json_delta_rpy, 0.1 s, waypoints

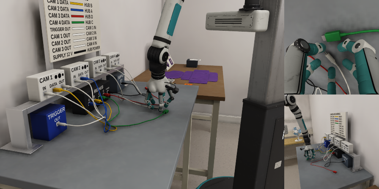R 164 463 31, 23 -18 -95, 62 78 0, 49, tips 0 -32 147, 31 -10 147, 19 26 146, -19 26 146, -31 -10 146. Base. Camera -748 1036 401, 85 -45 -29, -47 -88 0

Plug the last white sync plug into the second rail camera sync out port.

{"arm": {"position": {"x": 12.6, "y": -5.8, "z": 10.2}, "rotation": {"roll": 7.7, "pitch": 11.7, "yaw": 0.7}, "grip": 0.30, "index": {"index_x": -0.9, "index_y": 0.0, "index_z": 0.0}, "middle": {"middle_x": 0.1, "middle_y": 0.0, "middle_z": -0.1}, "ring": {"ring_x": 0.1, "ring_y": 0.2, "ring_z": 0.0}, "little": {"little_x": -0.1, "little_y": -0.1, "little_z": 0.0}}, "base": {"forward": -0.1, "left": -0.3, "turn_left": 0.0}}
